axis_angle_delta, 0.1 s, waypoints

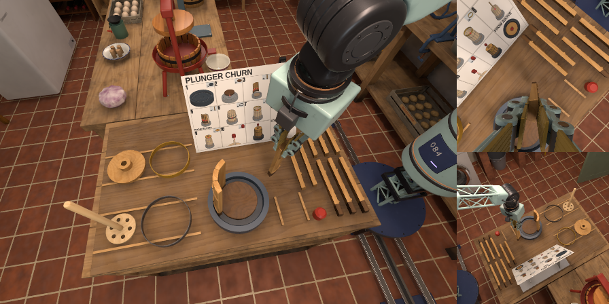R 830 23 1119, -3 -11 -99, -56 83 -7, 15. Camera 1009 291 1593, -6 -50 -86, -99 16 -2

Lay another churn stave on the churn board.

position: -3.8 -2.1 -0.8; rotation: -0.19 0.14 0.97 24.7; gripper: 0.0
